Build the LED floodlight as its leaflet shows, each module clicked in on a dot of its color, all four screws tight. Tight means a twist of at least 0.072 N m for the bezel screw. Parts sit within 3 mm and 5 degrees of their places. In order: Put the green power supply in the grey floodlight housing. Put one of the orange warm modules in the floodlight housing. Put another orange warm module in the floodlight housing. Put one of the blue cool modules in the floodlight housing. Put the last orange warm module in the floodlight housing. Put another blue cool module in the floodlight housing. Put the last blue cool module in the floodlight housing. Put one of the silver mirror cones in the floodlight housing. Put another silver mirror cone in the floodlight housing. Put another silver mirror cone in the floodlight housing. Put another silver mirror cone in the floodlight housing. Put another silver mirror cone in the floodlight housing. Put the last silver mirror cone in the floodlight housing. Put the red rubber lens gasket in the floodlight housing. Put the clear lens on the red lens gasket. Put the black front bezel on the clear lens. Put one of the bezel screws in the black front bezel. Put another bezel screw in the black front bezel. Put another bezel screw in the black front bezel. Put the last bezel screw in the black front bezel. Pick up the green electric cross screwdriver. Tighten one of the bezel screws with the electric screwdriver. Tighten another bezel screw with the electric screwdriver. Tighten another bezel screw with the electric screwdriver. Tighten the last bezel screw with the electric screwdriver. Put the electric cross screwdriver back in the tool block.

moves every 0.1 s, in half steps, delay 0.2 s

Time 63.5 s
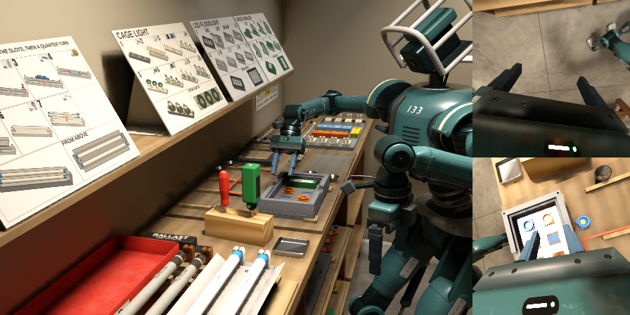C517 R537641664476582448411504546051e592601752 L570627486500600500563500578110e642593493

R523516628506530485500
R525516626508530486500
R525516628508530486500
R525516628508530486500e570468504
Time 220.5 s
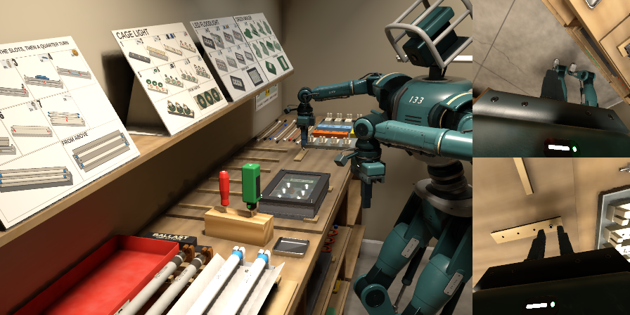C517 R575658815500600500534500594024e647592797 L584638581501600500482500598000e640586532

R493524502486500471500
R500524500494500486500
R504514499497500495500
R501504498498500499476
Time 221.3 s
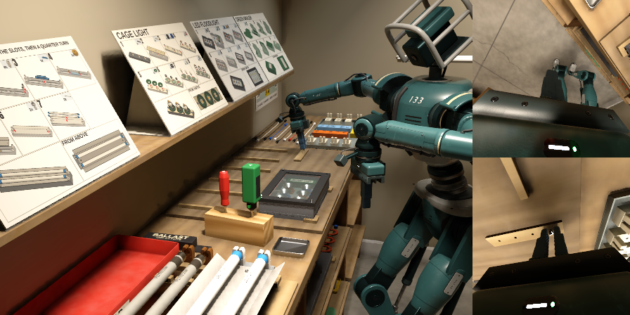C517 R574663815520597490535502594009e633591797 L584638581501600500482500598000e640586532

hold
R500498500
R498488501
R496474501
R497462489
R499458468
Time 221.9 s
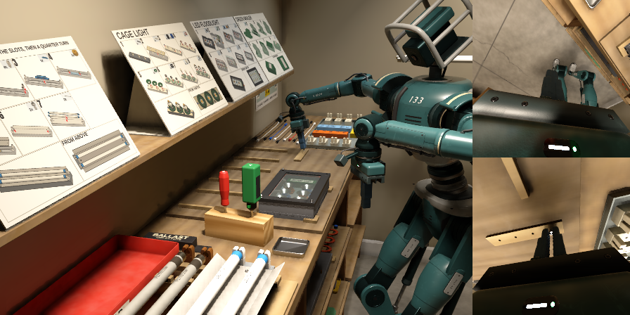C517 R574662815520598490535502594008e633591797 L584638581501600500482500598000e640586532

R501476434501500502500
R502498401e530504498
R503508382501500502500e523506499
R503508376e510504501
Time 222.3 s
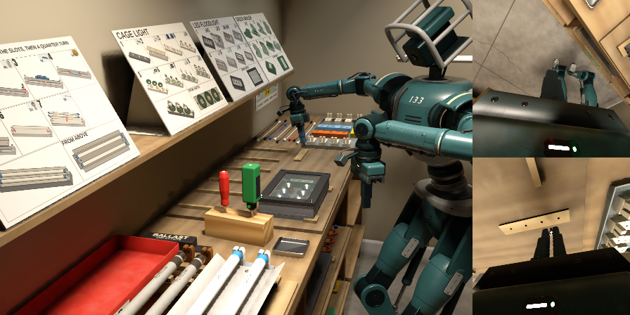C517 R574655808519598491535502594008e637591797 L584638581501600500482500598000e640586532

R502504373e496498501
R502500371497500497500e477500500
R502490371493500488500
R504482372490500476500
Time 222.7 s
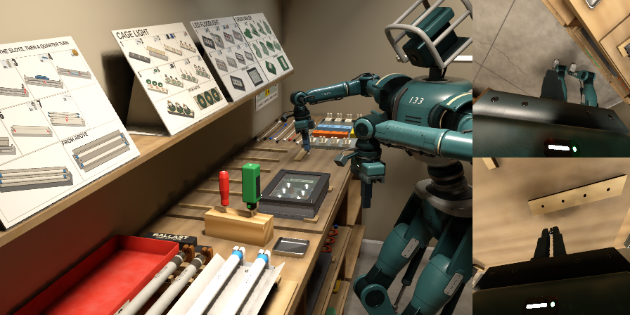C517 R575656781518598493534501594008e639592797 L584638581501600500482500598000e640587532

R504476372490500472500
R504474374490500472500
R506474373490500476500
R506476374494500486500e418496474
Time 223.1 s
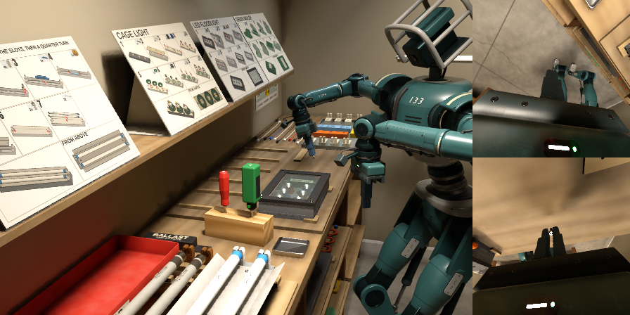C517 R576653754531594488535501594008e625592796 L584638581501600500482500598000e640587532

R503480376502500507500e429490471 Le499496502
R501486377510500530500e436488471
R502488380513500539500e426486460
R502488382513502539500
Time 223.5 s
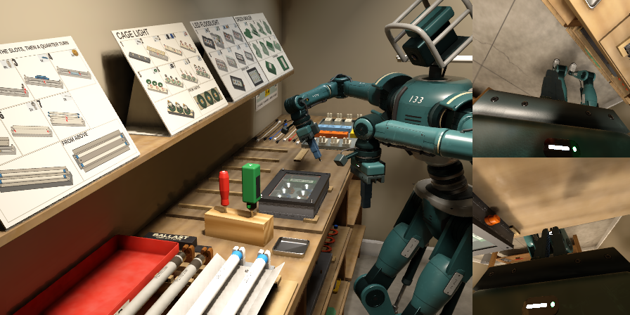C517 R578647727539591486534500594008e607591790 L584638581501600500482500598000e640586532

R501490392512502537500
R502492409509500532500
R502498438506500523500
R502506465503500511500
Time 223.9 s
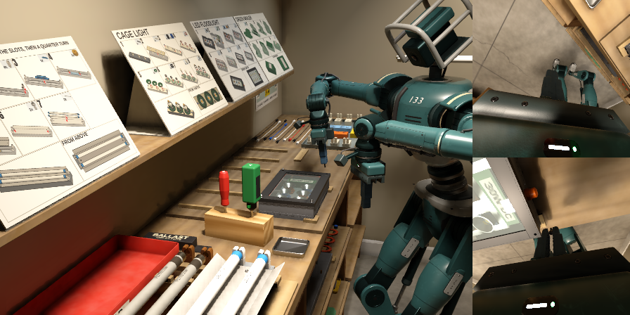C517 R579645702511599497535499594008e589587777 L584638581501600500482500598000e640586532

R500506485501500504500
hold
hold
hold
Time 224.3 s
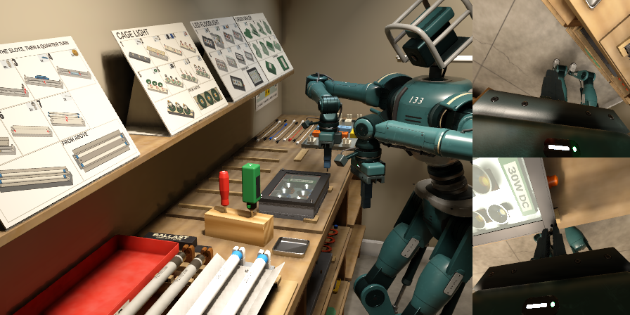C517 R579645692500600500535500594008e580586768 L584638581501600500482500598000e640586532

hold
R499504502
R499508502
R501510504
R499510502
R500512500
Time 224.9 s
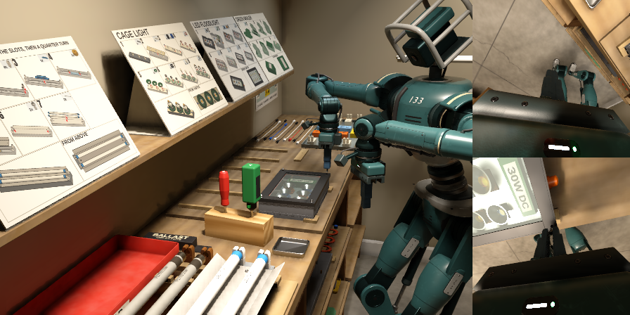C517 R579646693500600500534500594008e580587768 L584638581501600500482500598000e640586532

R500512500
R500512500
R500510500
R500510500
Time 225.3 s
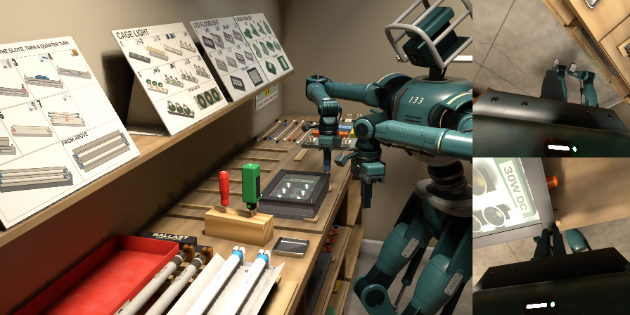C517 R579649693500600500534500594008e580588768 L584638581501600500482500598000e640586532

R500510500e500500500
Re500496500
hold
hold
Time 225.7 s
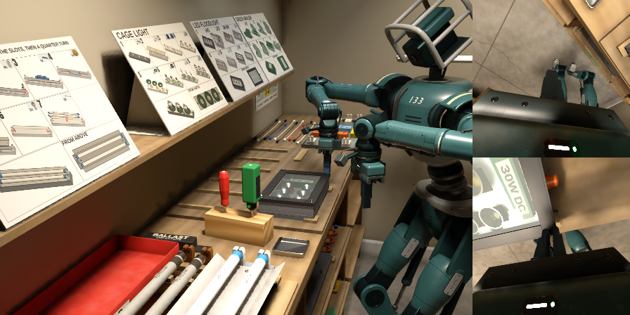C517 R579651693500600500535500594008e580589768 L584638581501600500482500598000e640587532

hold
R500502500500500500515
R500502500500500500509
hold
hold
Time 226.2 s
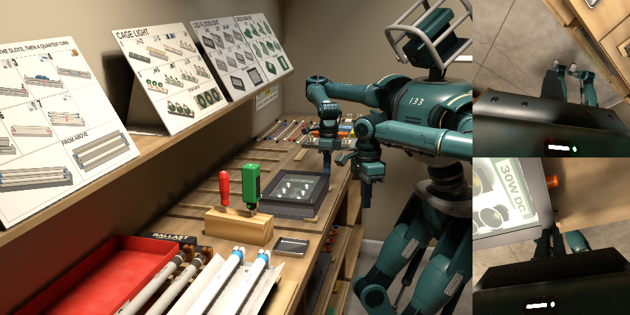C517 R579651693500600500535500594008e580588768 L584638581501600500482500598000e640587532

R500500500
hold
hold
hold
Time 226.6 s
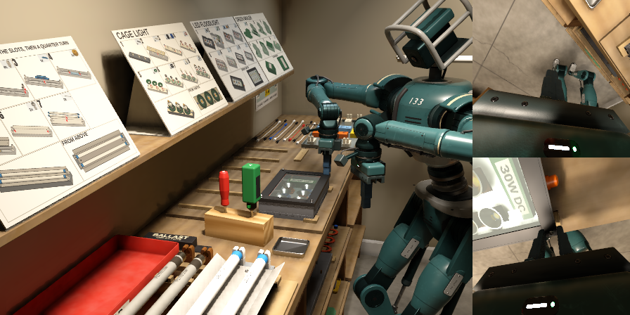C517 R579651693500600500535500594018e580588768 L584638581501600500482500598000e640587532

R500498500
R500490500
R500480500
R499474504
R499470510
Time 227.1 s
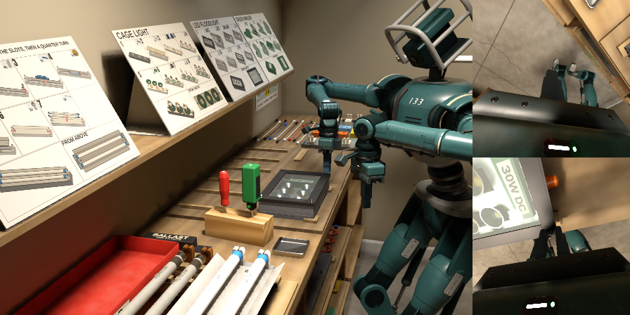C517 R579650693500600500535500594017e580588768 L584638581501600500482500598000e640587532

R495466530
R493464546
R493470544
R495480532
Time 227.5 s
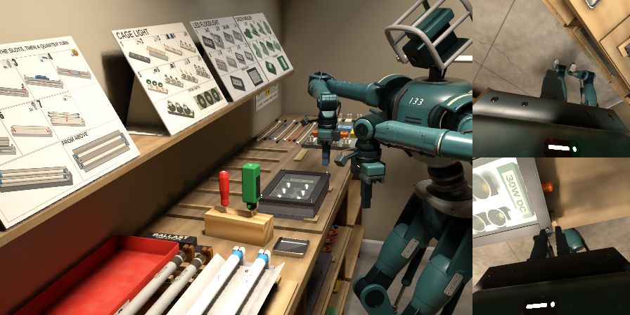C517 R578643698500600500535500594017e583586772 L584638581501600500482500598000e640587532

R497490516
hold
hold
hold
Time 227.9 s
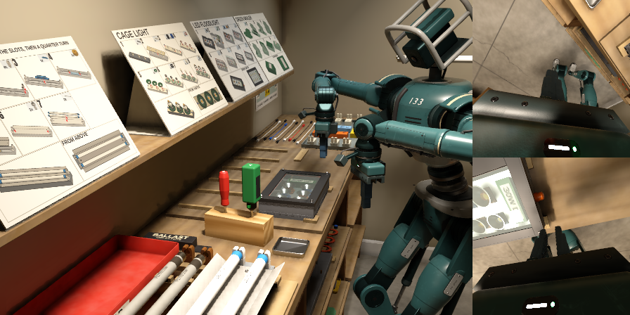C517 R577639703500600500534501594017e590585778 L584638581501600500482500598000e640587532

hold
B500500498
B500500489
B500499474
B500498458
B500498445
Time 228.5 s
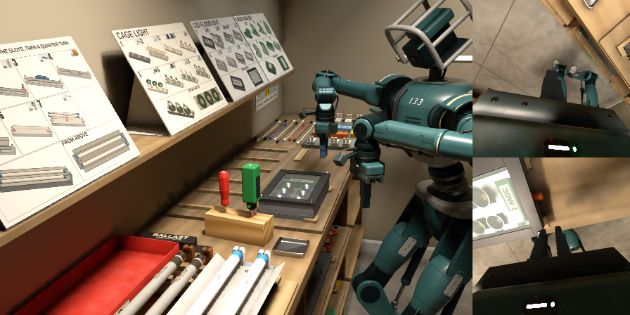C517 R578639704500600500536500593017e591585779 L583638582501600500483500599000e638587532

B499498437
B499498434
B500498438
B500499448
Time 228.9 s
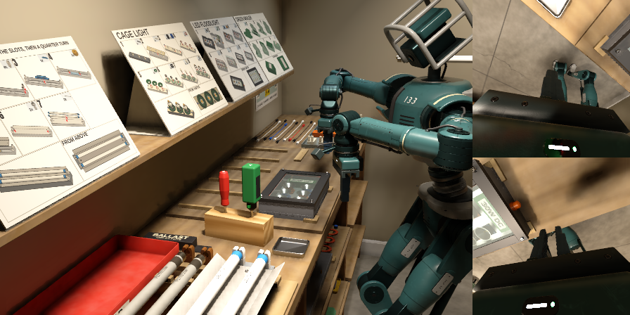C517 R585639718500600500550500587017e610585789 L571638597501600500499500600000e618587539

B500499460
B500499476
hold
hold
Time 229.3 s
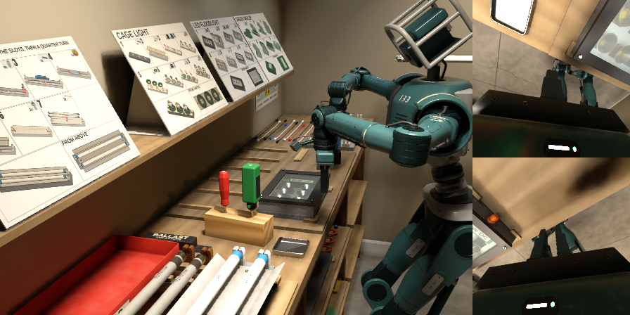C517 R594639731500600500563500577017e631585797 L561638613501600500515500599000e598587548

hold
hold
hold
L496486499500500500540
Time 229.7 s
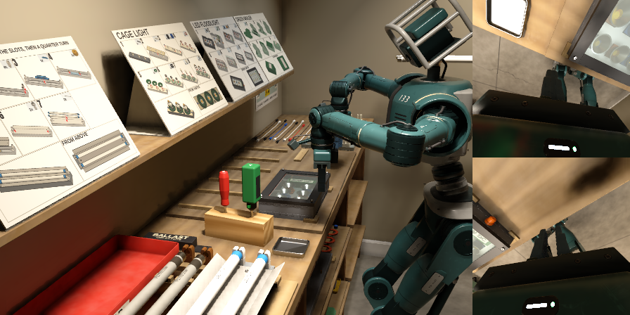C517 R595639732500600500564500577017e632585798 L560638615501600500516500599000e596587549

L488470499500502500540
L470454495500504500540
L448442493500506500540
L422436488500512500540
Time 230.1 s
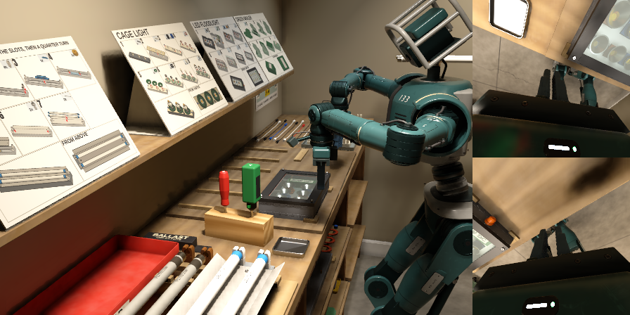C517 R595639732500600500564500577017e632585798 L559634615501600500517500599011e596586550

L406440485500518500540
L396442484500520500534
L392442483499518502500
L392444483499518502500e456466558
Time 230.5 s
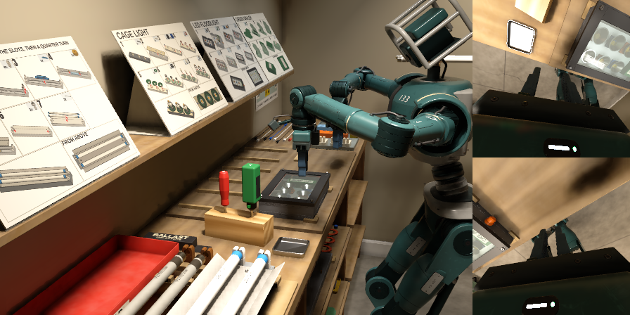C517 R595639732500600500564500577017e632585798 L544621612501600500526500597047e590582555

L394448483499518502500
L403464484499518502500
L417482486498516501500
L442504491498510501500
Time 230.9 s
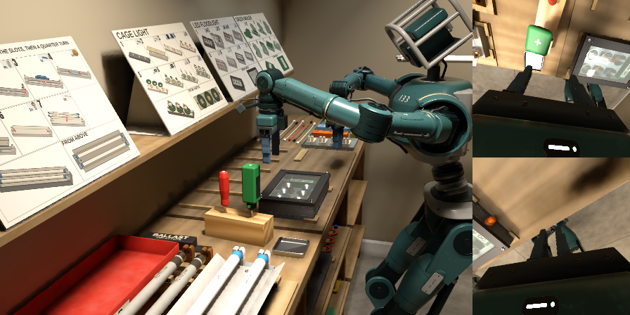C517 R595639732500600500564500577017e632585798 L520609608501600501539499592072e579576568

L468518495
L487518496
hold
hold
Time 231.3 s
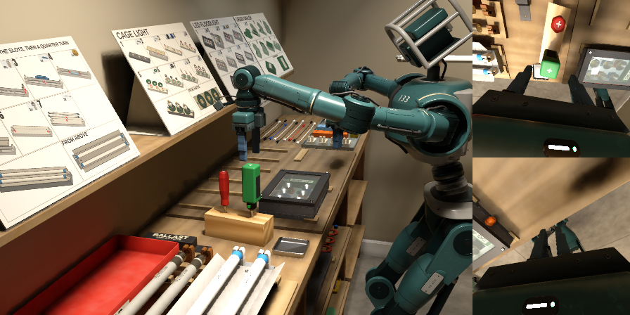C517 R595639732500600500564500577017e632585798 L507608606501600500546499589072e573574578

hold
hold
L500512500
L498528501
L498550501e502516486
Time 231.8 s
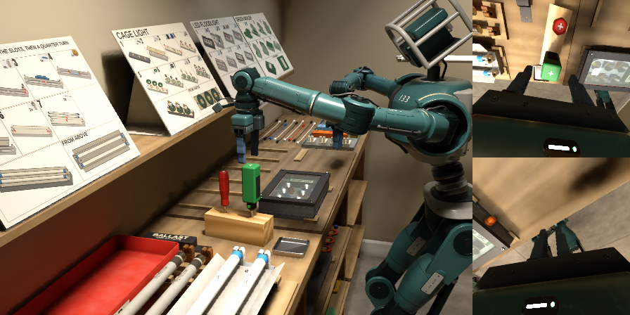C517 R595639732500600500564500577017e632585798 L507609606500600500546500589072e573575578

L498566501499500502500
L498572499
L500570500
L500552500
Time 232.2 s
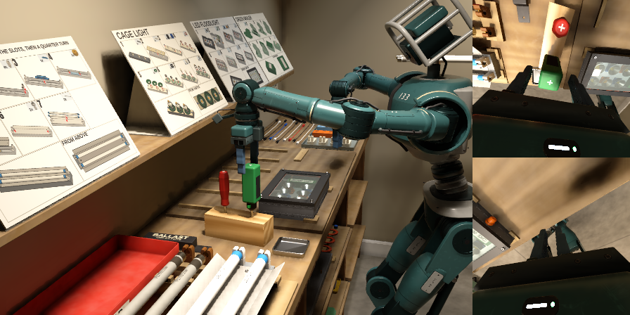C517 R595639732500600500564500576017e632584798 L506619607500600500546501589072e573578576

L500534500
L500518500
L500506500502500501460
L500500500502500501460
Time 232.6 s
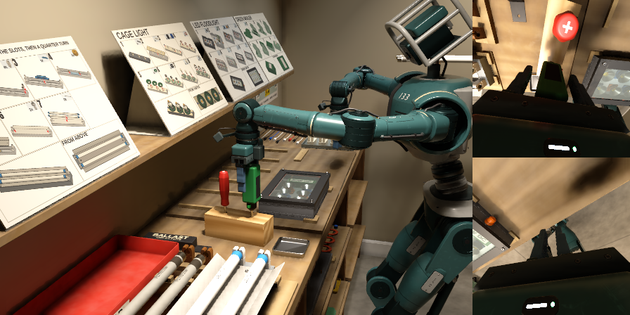C517 R595639732500600500564500577017e632584798 L506631607500600499546501589072e574583574

L500498500500500500460
hold
hold
hold
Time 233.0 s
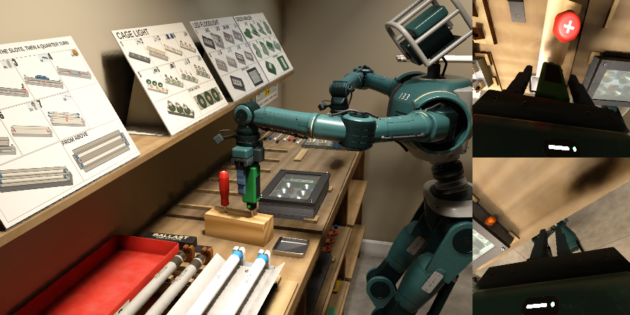C517 R595639732500600500564500577017e632584798 L506632606499600500546500589072e574584574

L500500500500500500460
L500500500500500500460
L500500500500500500460
L500500500500500500490
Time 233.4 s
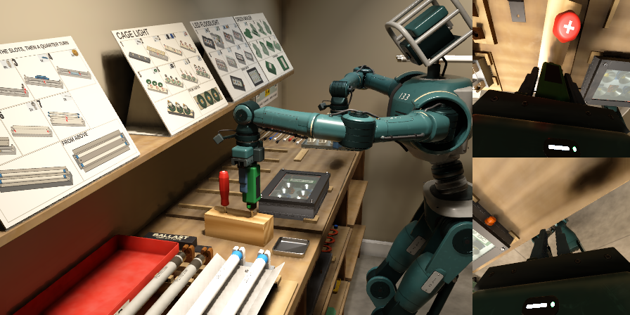C517 R595639732500600500564500577017e632584798 L506631606499600500546500589043e574584574

L500500500500500500490
L500500500500500500490
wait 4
L500484500
L500468500
L499448502
L501436502
